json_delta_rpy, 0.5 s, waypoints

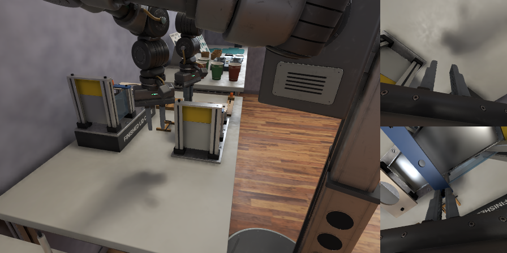R 459 -44 971, 0 0 -100, 9 100 0, 8. L 410 215 989, 0 0 -100, 69 72 0, 26. Base. Camera 14 666 1301, 46 -75 -47, -85 -53 1

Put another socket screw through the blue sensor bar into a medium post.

{"right": {"position": {"x": -0.8, "y": -0.1, "z": -8.2}, "grip": 0.00}, "left": {"position": {"x": 0.0, "y": 0.1, "z": -0.1}}}
